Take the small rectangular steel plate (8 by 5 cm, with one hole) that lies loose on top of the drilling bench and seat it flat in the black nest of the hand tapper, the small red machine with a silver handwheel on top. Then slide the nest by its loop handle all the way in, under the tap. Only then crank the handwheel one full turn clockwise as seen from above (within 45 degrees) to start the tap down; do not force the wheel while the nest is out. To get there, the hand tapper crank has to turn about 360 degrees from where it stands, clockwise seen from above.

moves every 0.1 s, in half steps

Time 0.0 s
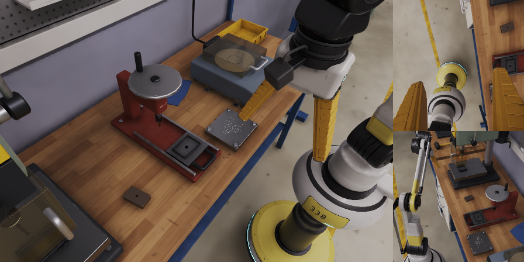C549 R538587323500600500421500562111e630559370

hold
R490512505
R475530509499498501500
R457552514
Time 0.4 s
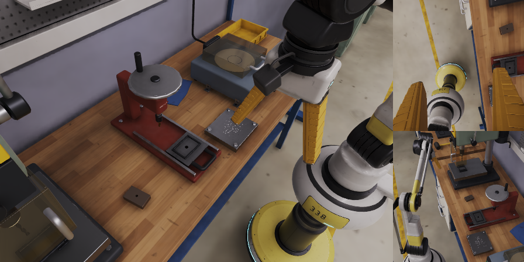C549 R534591324500600499421500561111e630559370

R446568520499496501500
R438576522497496503500
R434580524497496503500
R433582525497496503500
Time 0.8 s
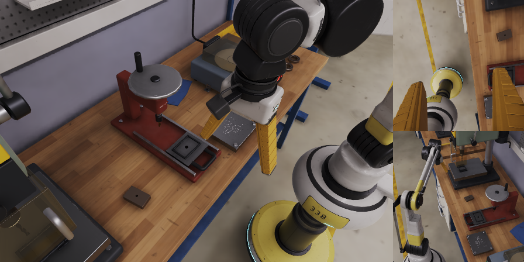C549 R521609329499600497419501559111e625560369

R433580525497496503500
R436582528497496503500
R435584529497496503500
R436582528497496503500
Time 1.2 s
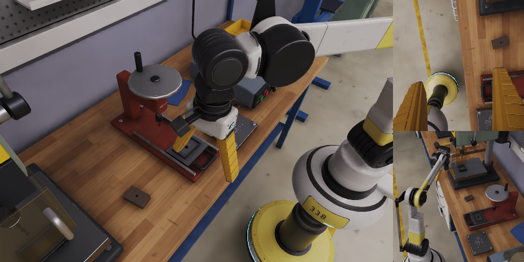C549 R506627335497600494417501556111e617561368

R435584529497496503500
R435586529497496503500
R436584528497496503500
R439582528499496504500
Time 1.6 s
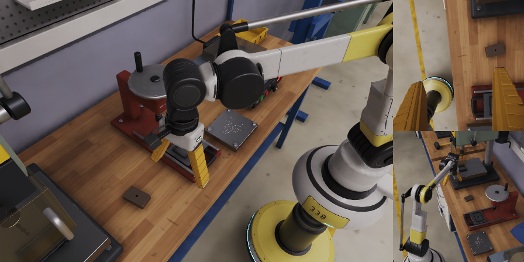C549 R492646341496600492415501553111e604566368

R440582529499496504500
R440584532499496501500
R437586532499496501500
R439584530497496503500
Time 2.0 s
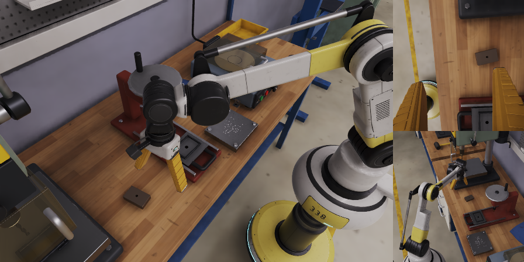C549 R481662347496599490414501551111e590573368

R440584532
R440586535497498503500
R440588535497496503500
R445582533
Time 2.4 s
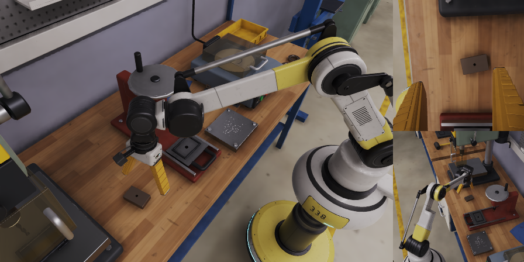C549 R468681354494599488413501548111e576584370

R447578530500498503500
R457564526500498503500
R471546519499498501500
R483528512
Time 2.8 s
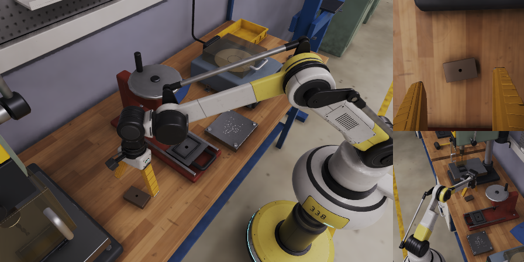C549 R458696360494599487412501547111e566595372

R492512506
hold
hold
R500502497
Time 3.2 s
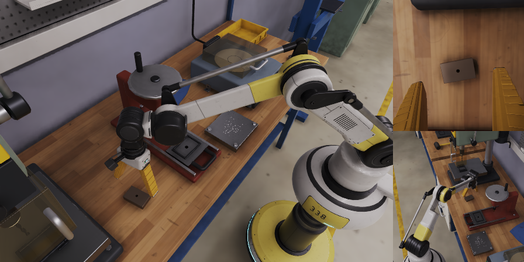C549 R457697361494599487412501547111e565597373

R498520496
R497540494
R497554492
R497556492
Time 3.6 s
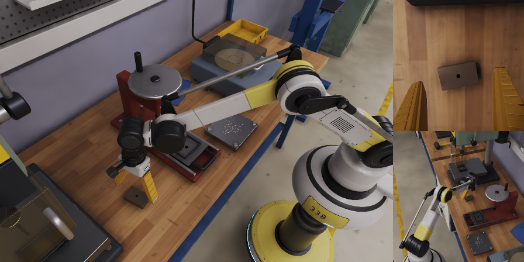C549 R457704359493599487412500547111e563600372

R498548493500500503500
R497538494
R498522496
hold
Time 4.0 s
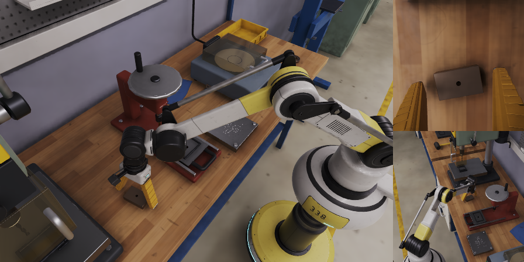C549 R456713358492599487412499547111e560604371

hold
R500498500500500500460
R500500500500500500460
R500500500500500500460
hold
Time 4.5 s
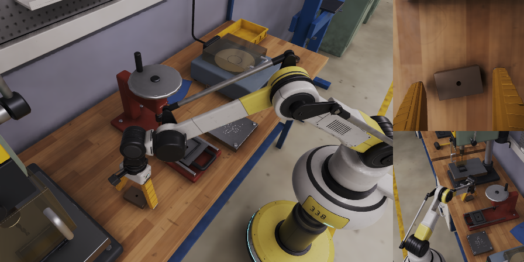C549 R456713358492599487412499547111e560604371

hold
R500500500500500500460
R500500500500500500460
R500500500500500500490
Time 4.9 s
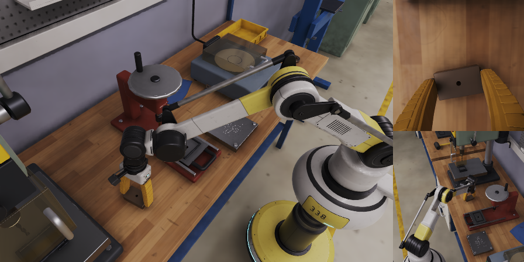C549 R456713358492599487412499547077e560604371

R500500500500500500490
R500500500500500500490
hold
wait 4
R500476500499504499500
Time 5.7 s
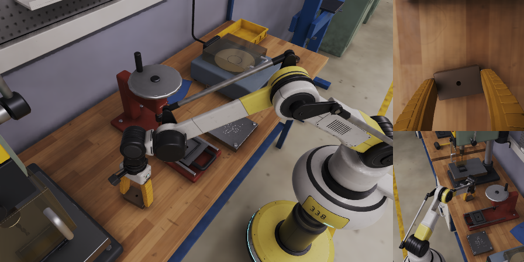C549 R456713358492599487412499547077e560604371

R501450501499510499500
R509424505500516500500
R515408511501522501500
R522420520500528500500
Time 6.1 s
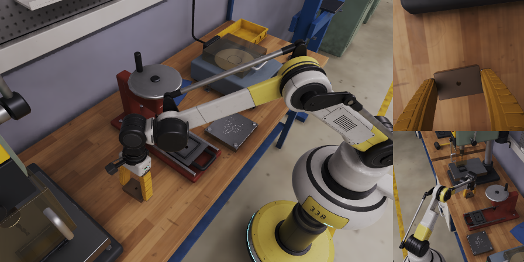C549 R457698359491599488418499557077e566595372

R529444524500532500500
R529464527500536500500
R531474526500536500500
R529482527500536500500
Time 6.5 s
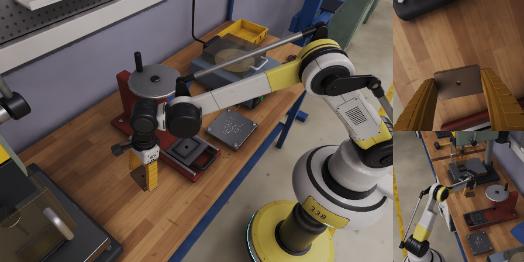C549 R464690365488599490436499576077e574586374

R534488529499536499500
R538492533499534499500
R539492534501534499500
R541494535501536499500
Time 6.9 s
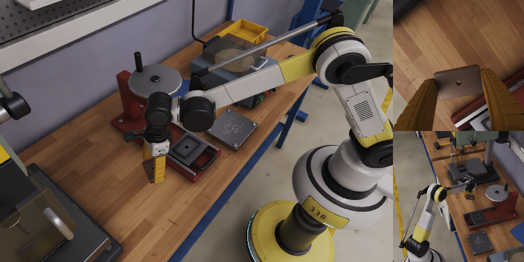C549 R470689371486599493455500589077e580580376

R541494535500536500500
R539494537500536500500
R537494537501536499500
R534496534501536499500
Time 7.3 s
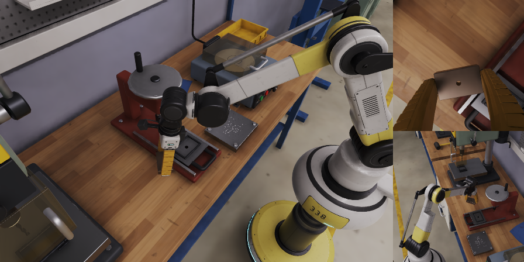C549 R480688380484599498485500599077e587575377

R534496534499536499500
R532496536500536500500
R531496537500536500500
R530498536500536500500
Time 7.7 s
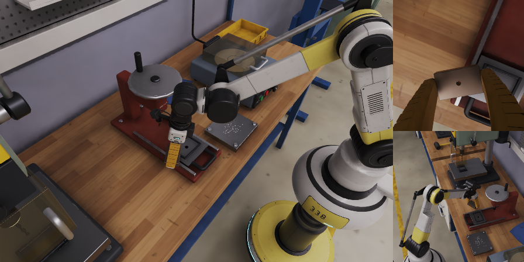C549 R487688388484599502513500599077e591572379

R530500539501536499500
R528500546501534499500
R529500549499534499500
R529500551500536500500
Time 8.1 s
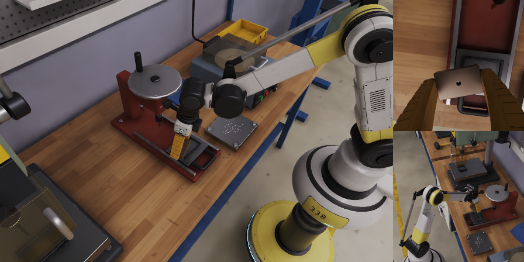C549 R493689397486599505539500592077e594571381

R523502552500536500500
R516502548500534500500
R510502539501528499500
R506500522501514499500
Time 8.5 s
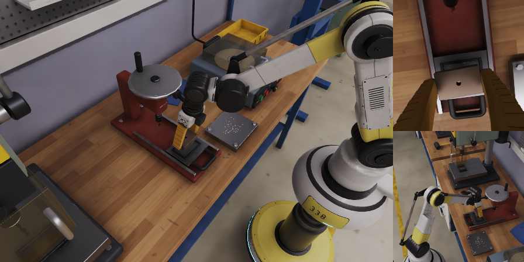C549 R497690406487599508558501581077e595571384

hold
hold
hold
hold
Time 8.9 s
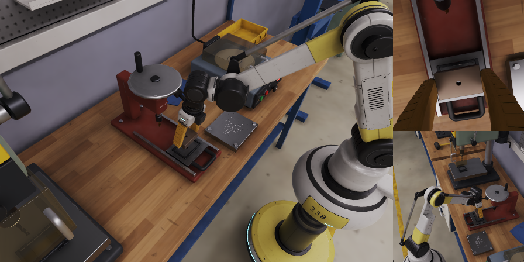C549 R497690408488599509562500579077e595571384

hold
R501514499501502501500
R503530500
R503532500
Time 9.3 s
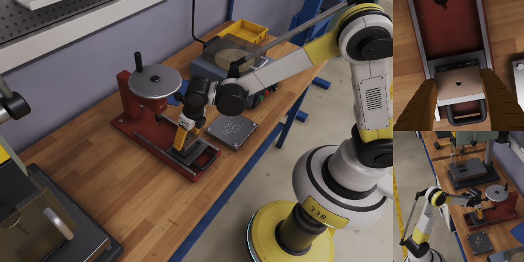C549 R497694408488599510562500578077e593572385

R503526500501500499500
R501520499
R500514500
R501512501
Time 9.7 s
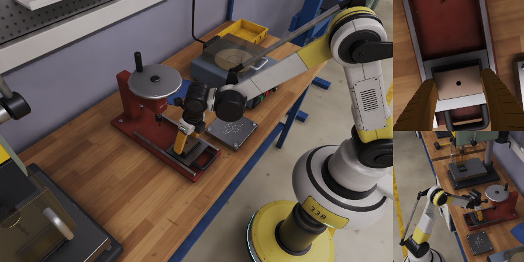C549 R497700408488599511562499578077e589574385

R501510501
hold
R501498499
hold
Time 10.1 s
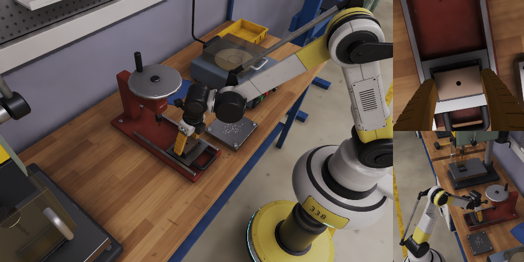C549 R498701408488599511562499578077e588575385

hold
hold
R500498500
R500502500500500500522
hold
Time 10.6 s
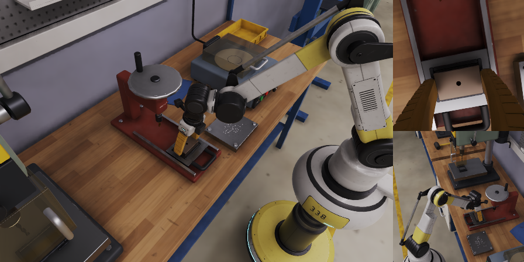C549 R498701408488599511562499578077e588575385

hold
hold
hold
hold
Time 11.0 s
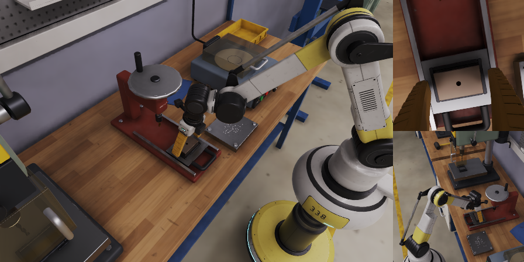C549 R498702408488599511562499578098e588575385

R503488497
R510468493
R517462488500492500460
R517476488504480498460
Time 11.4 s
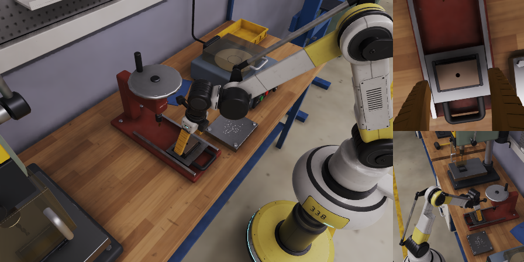C549 R500696406488599511559499581098e593572384

R514490488506470497460
R515498487506466497500
R516502485506464497500
R516504485507464496460
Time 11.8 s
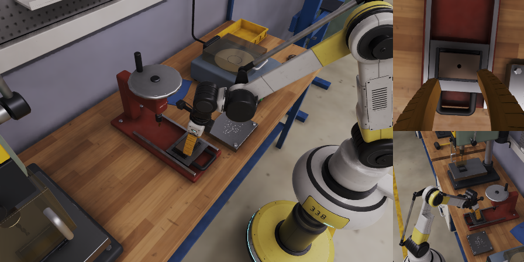C549 R503695404487598512536493593059e596570383

R516504485507464496469
R518504487507464496500
R517504488506464497500
R516506485506464497500
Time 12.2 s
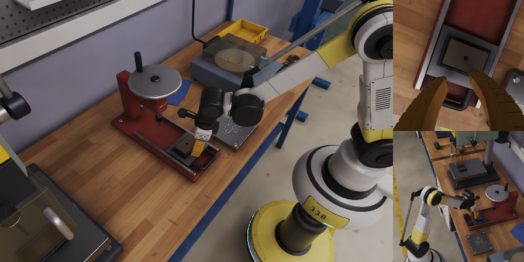C549 R507696401486598513512488599040e598569381

R518506487507466496500
R518504487508466497500
R518504487506466497500
R518504487506464497500
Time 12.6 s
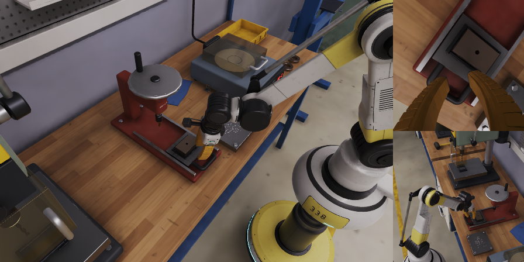C549 R511697398484598515482483597036e600567380

R516504485507464496500
R516504485507466496500
R516504485507466496500
R518506487506464497500
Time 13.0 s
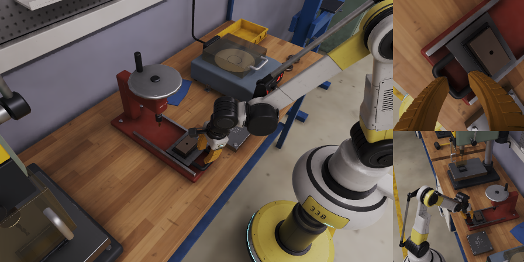C549 R515698394483597516456478587036e602566378

R517506488506464497500
R515506487507464496500
R514506488507466496500
R512508490506466497500
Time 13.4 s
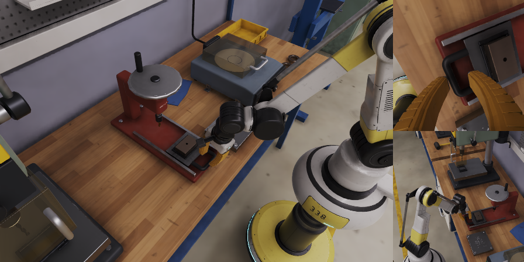C549 R518700392482597516436476573036e604566377

R510514493506470497500
R508526494504478498500
R504534496501488499500
R499536501
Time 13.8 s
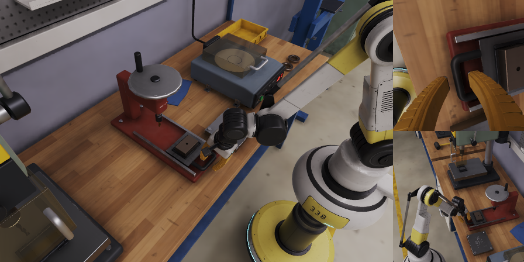C549 R520706391480597515424475560036e601567377

R496528504
hold
R500502500
R500500500500500500463
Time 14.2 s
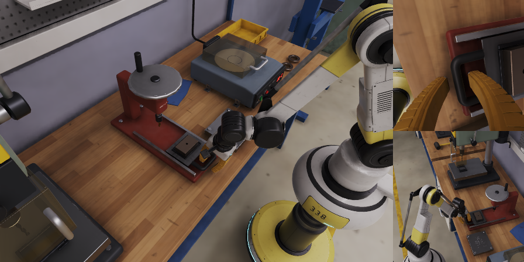C549 R519708391480597515424475560036e597569378

hold
hold
hold
hold
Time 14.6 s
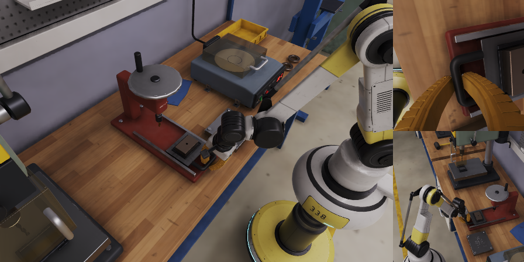C549 R519708391480597515424475560013e597569378

R501500499
hold
hold
R481500515
